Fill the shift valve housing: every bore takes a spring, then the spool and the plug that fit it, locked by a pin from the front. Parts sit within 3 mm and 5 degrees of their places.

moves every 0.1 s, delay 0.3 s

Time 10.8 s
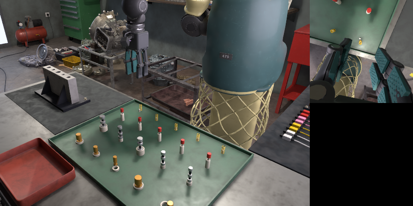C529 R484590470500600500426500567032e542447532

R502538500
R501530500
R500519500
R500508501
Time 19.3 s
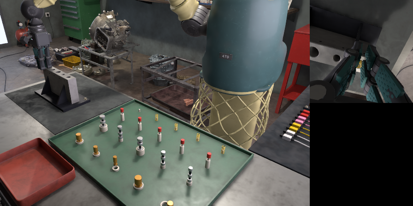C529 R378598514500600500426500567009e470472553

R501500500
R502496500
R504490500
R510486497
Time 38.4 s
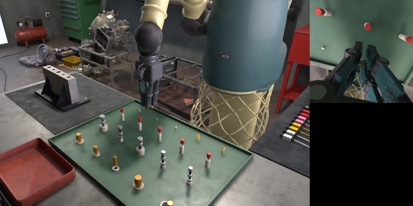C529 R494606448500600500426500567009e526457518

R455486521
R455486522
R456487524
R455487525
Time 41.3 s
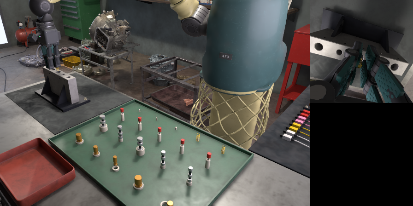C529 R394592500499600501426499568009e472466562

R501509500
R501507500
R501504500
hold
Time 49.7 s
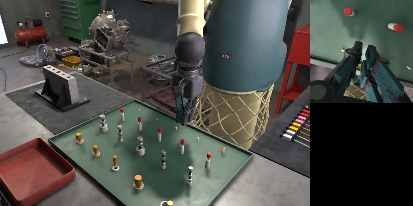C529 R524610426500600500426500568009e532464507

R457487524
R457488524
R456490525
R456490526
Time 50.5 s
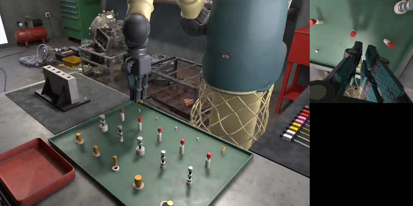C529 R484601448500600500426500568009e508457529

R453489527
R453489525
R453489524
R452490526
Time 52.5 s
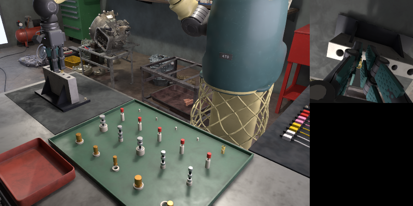C529 R401592492500600500426500568009e468468569

hold
R501501500
R502502501
R502503501
R501504501
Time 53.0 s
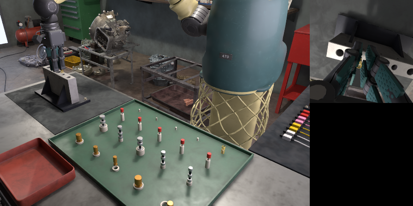C529 R402591493500600500426500568009e468468569

R500506501
R500508500
R501510500
R501510500
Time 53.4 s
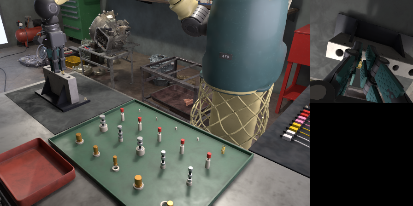C529 R402593493500600500426500568009e468469569

R501507501
R501504501
hold
hold
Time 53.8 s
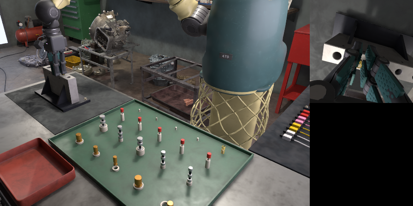C529 R402597493500600500426500568009e466470567

R500501500500500500521
hold
hold
hold
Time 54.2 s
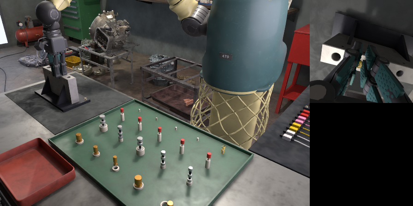C529 R402598493500600500426500568009e466470567

R500500500
R502494499
R505488498
R513486493
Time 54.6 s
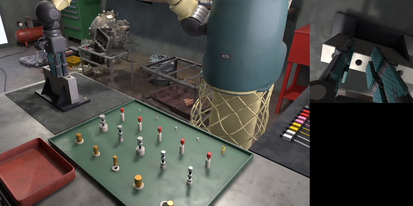C529 R402598493500600500426500568030e466470567

R522488488
R532493482e515489492
R539497477e517489487
R544499474e519489482
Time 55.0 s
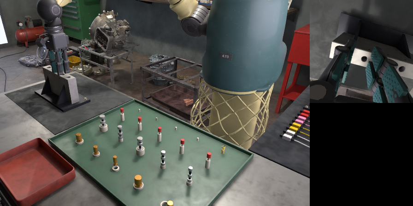C529 R406594491500600500426500568030e469468568

R546499473e521489480
R548500472e521490479
R549502471e521491478
R549504472
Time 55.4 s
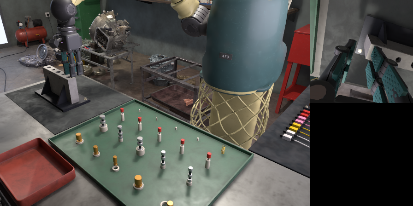C529 R423593481500600500426500568030e476463562

R548504471
R547504472
R547506472
R546507471
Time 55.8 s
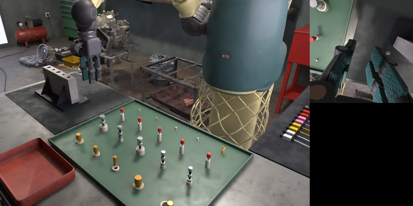C529 R444594469499600500426499568030e486459551

R545507471e519501476
R545507471
R546507472
R547508474
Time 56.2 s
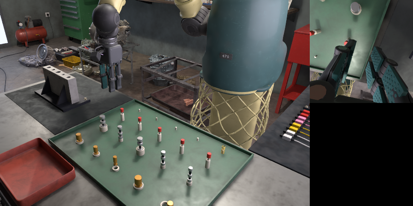C529 R464596456499600500426499568030e497457539

R548508475
R547509473
R547509471
R547509470e523508475
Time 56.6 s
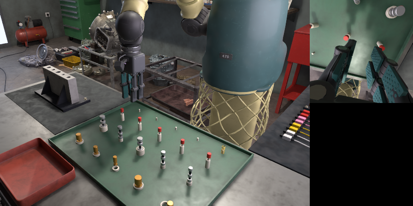C529 R484600444500600501426499568030e508458528

R546507471e522509477
R545507473
R547509474
R547509474
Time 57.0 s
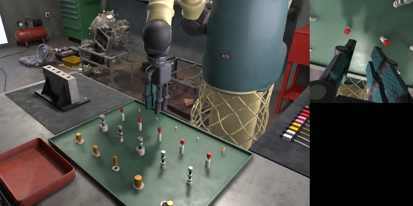C529 R505604432500600501426499568030e520461516

R547508474
R547507473e523512480
R545506473e511514482
R541506475e505514484
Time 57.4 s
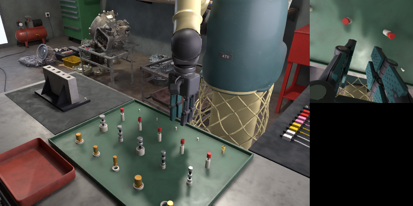C529 R526608420500600501426499568030e532465506

R536506478e499515485
R530512482e491518484
R522518486e491518484
R512518492e494515487
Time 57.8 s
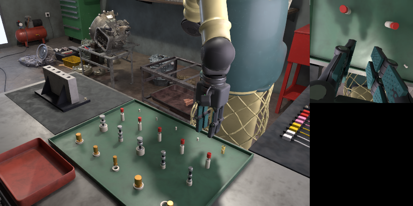C529 R544611409500600501426499568030e539471498

R506513496e495510492
R503506499e496505497
hold
R500500500
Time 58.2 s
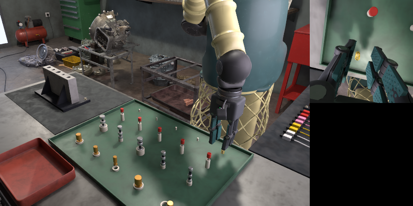C529 R553617403500600501426499568030e537478491

hold
R500501500
R499505500
R499510499
R500512499
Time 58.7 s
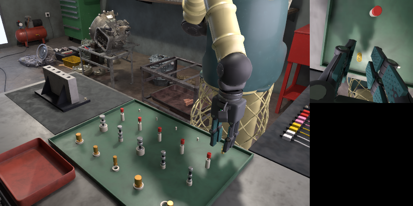C529 R553618403500600500426500568030e536479490

R501512500
R501508501
hold
R500500500
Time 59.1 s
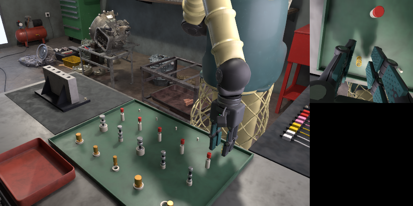C529 R553623403500600500426500568030e536481489

R500500500500500500477
hold
hold
hold
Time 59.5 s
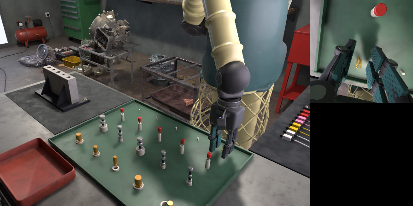C529 R553624403500600500426500568030e537482488

hold
R500495500
R500490500
R500482501
R501477501
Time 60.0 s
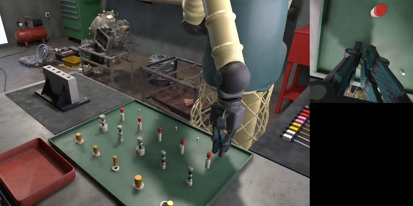C529 R553624403500600500426500568009e536482488

R501477501
R500481501
R499487500
R499492500
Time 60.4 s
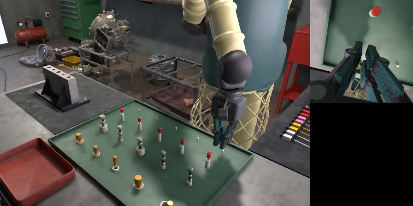C529 R553616403500600500426500568009e537479491

R500497500
hold
hold
hold
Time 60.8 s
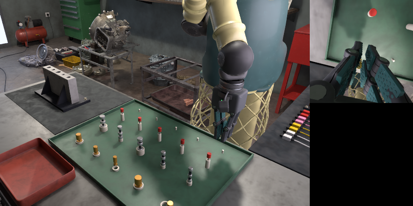C529 R553611403500600500426500568009e536475494

R496499503e494499502
R491499506e490497504
R482498511e487494508
R474497515e483492512
R464496521e476490517
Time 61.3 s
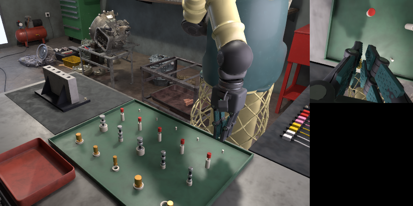C529 R552611404500600500426500568009e536475494

R456495525e472488521
R454493526e471488524
R455492526e472489524
R455492526e472490525
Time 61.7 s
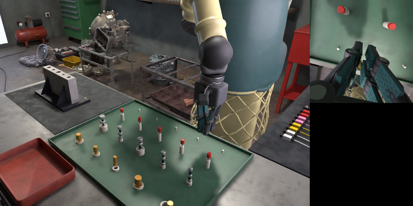C529 R539610412500600500426500568009e528472499

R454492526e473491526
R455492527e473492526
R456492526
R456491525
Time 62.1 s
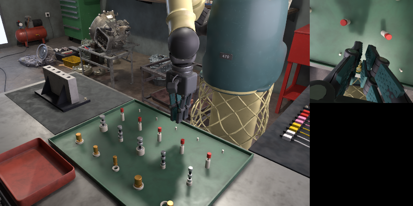C529 R519606423500600500426500568009e515467510

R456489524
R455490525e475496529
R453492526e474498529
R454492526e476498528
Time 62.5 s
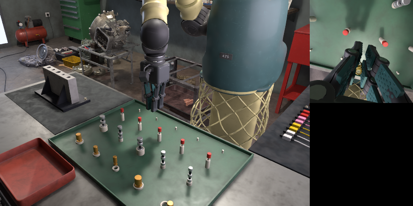C529 R499602434500600500426500568009e503464522

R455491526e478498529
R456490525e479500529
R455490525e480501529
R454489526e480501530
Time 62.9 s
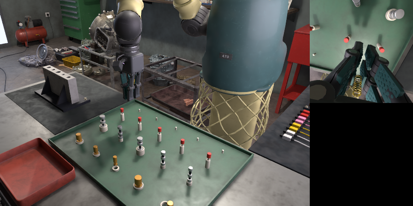C529 R479599446501600500426501568008e492463535

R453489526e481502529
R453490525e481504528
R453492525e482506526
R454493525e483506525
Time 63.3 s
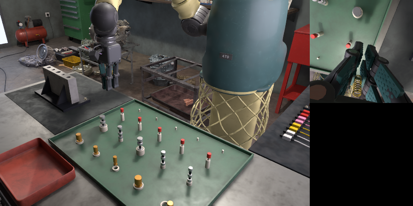C529 R459594457500600500426500568007e482463549

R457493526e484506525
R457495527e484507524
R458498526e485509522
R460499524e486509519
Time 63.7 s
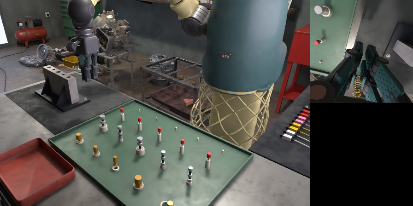C529 R438591469501600500426501568007e473466561

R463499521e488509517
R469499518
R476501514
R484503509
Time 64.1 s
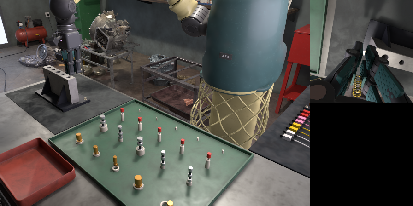C529 R420590480501600500426501568007e466469572

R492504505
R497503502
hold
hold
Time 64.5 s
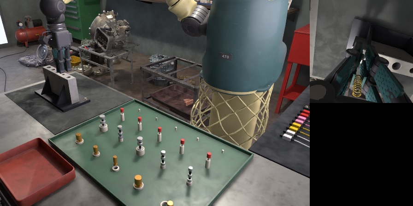C529 R410591485500600500426500568007e462473576

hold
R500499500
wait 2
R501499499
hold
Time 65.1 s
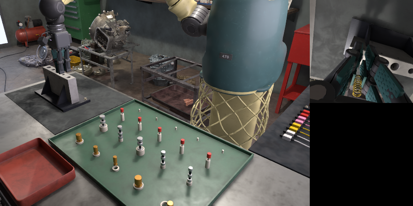C529 R410591486500600500426500568007e462473576

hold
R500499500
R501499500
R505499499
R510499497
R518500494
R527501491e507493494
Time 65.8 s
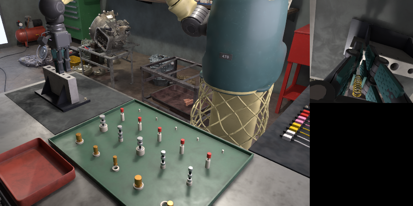C529 R410591485500600500426500568007e462473576

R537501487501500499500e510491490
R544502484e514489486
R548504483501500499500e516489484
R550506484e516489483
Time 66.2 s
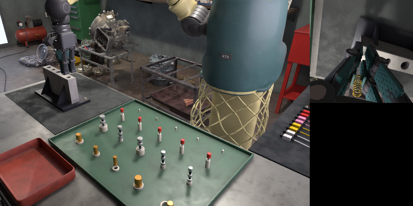C529 R417591483500600500426500568007e464471574

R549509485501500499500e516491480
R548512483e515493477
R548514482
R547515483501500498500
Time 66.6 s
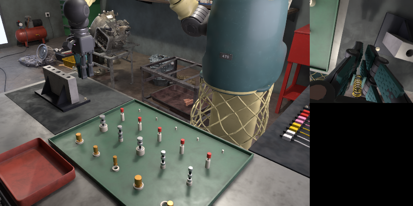C529 R437593476501600502426499568007e471466567

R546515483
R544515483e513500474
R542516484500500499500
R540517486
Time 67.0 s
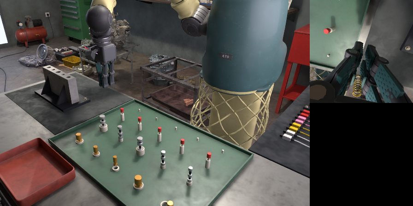C529 R458599469502600503426499568007e479463555

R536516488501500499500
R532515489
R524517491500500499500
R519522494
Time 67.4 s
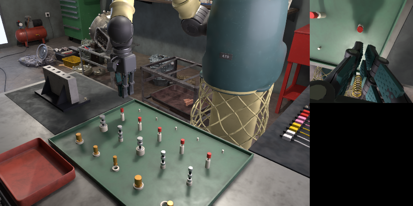C529 R476607462503600504427499568007e486463543

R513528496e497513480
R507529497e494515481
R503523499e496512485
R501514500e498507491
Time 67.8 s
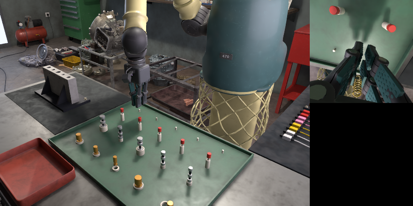C529 R488615458504600505426499568007e491465532

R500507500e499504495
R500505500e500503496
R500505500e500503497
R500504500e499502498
